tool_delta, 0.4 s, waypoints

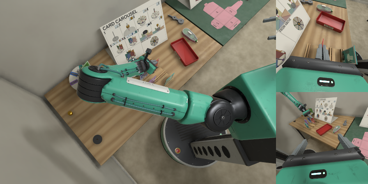R 710 730 613, -94 35 5, 7 5 100, 110. L 104 894 500, 55 64 53, 69 0 -72, 2. Base. Camera 1767, 0 95 32, 100 0 0

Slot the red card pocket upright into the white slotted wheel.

R500500499500500500500 L534530415507500494498 B500500500
